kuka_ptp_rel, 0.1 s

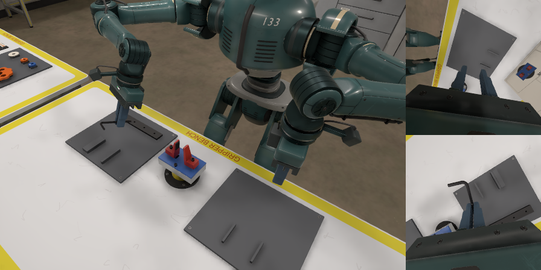R joints 87 47 -87 115 -113 90 87, 480 -191 949, 36 -11 -93, -31 -95 -1, 4. L joints 100 58 -86 103 -77 101 -32, 434 272 1025, -6 -5 -100, 98 18 -7, 30. Torso joints 369. Base. Camera 825 345 1459, -60 -42 -68, -59 80 3

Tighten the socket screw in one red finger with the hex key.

R: PTP_REL {A1 0.19, A2 0.46, A3 0.17, A4 1.17, A5 -0.47, A6 -0.90, A7 -2.16}
R: GRIP(0.0)
L: PTP_REL {A1 0.00, A2 -1.78, A3 0.45, A4 -1.05, A5 1.49, A6 -0.12, A7 3.25}
